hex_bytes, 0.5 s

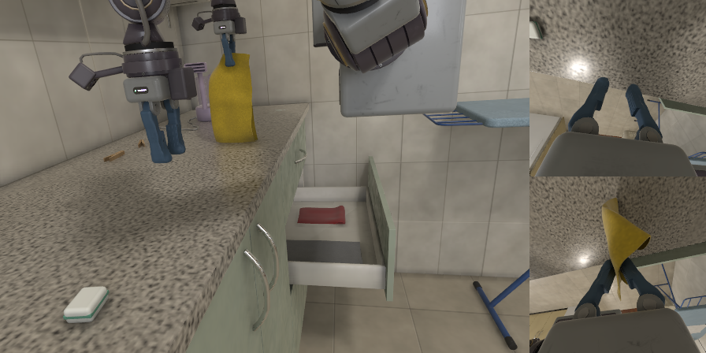R -86 2 910, 0 100 0, 20 0 98, 3. L -135 100 433, 0 100 0, 21 0 98, 25. Base. Camera 1115, -3 33 94, 100 9 0

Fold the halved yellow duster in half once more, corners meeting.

80297F6C6800800800EEB800800800800800800A65800800800
